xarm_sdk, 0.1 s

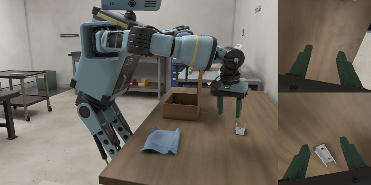R 617 -368 106, 5 13 -99, -92 38 0, 54. L 375 133 143, 0 1 -100, -100 -1 0, 44. Base. Camera 550 -1239 378, -30 93 -23, 95 31 -1
right.set_servo_cartesian([617.1, -367.9, 106.2, 179.8, 8.0, -112.6])
right.set_gripper_position(417)
left.set_servo_cartesian([374.7, 133.0, 142.6, 179.8, 0.3, -89.6])
left.set_gripper_position(339)
base.move(0.0, 0.0, 0.0)

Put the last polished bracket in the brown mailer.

right.set_servo_cartesian([644.9, -332.3, 93.1, 180.1, 8.1, -104.5])
left.set_servo_cartesian([374.6, 132.9, 142.4, 179.8, 0.3, -89.6])
base.move(0.1, 0.0, 0.0)
